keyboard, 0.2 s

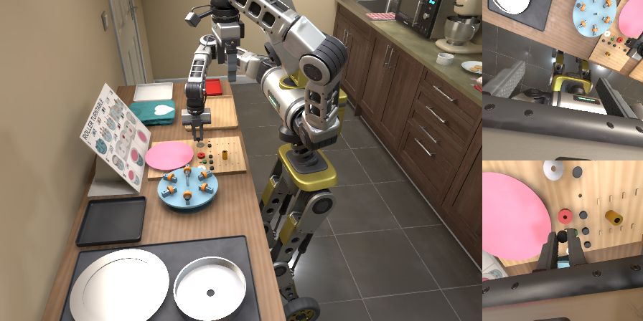R -172 803 1216, 0 100 1, 99 0 12, 15. L -38 373 895, 0 100 0, -27 0 96, 110. Base. Camera 921, 0 60 80, 100 0 0

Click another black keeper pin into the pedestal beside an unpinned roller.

R> a12 s40 x15
